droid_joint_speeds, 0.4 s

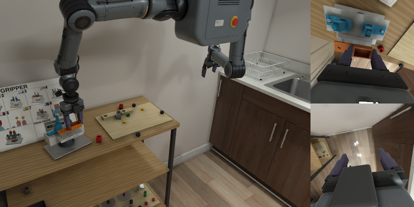R joints -14 -4 24 113 19 -80 -43, 350 -446 164, 24 -21 -95, -3 -98 21, 94. L joints 60 93 -114 95 -35 -3 -79, 205 603 144, 0 0 -100, 19 -98 0, 53. Torso joints 777. Base. Camera -788 855 775, 72 -52 -47, -57 -82 4

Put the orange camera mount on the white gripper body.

[0.00, 0.00, 0.00, 0.00, 0.00, 0.00, 0.00, 0.00, -0.02, -0.02, -0.02, -0.03, 0.06, 0.02, 0.00, 0.54, 0.000, 0.000, 0.000, 0.000]
